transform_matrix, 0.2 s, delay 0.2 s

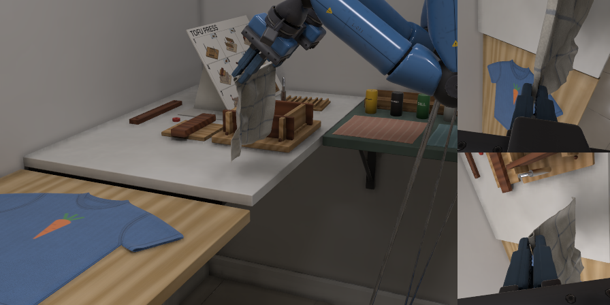R 433 59 252, 63 1 -78, -78 6 -63, 8. L 430 246 252, 63 1 -78, -78 -1 -63, 8. Base. Camera -119 1388 506, 43 -85 -32, -89 -45 -1
right matrix: -0.037 -0.775 0.631 0.433 -0.998 0.056 0.011 0.059 -0.044 -0.629 -0.776 0.252; gripper: 0.008
left matrix: 0.013 -0.779 0.627 0.430 -1.000 -0.012 0.006 0.246 0.003 -0.627 -0.779 0.252; gripper: 0.008
base: 0.000 0.000 0.000

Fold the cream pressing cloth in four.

right matrix: -0.039 -0.795 0.605 0.448 -0.998 0.060 0.015 0.059 -0.048 -0.603 -0.796 0.226
left matrix: 0.014 -0.798 0.603 0.445 -1.000 -0.013 0.006 0.246 0.003 -0.603 -0.798 0.226; gripper: 0.007
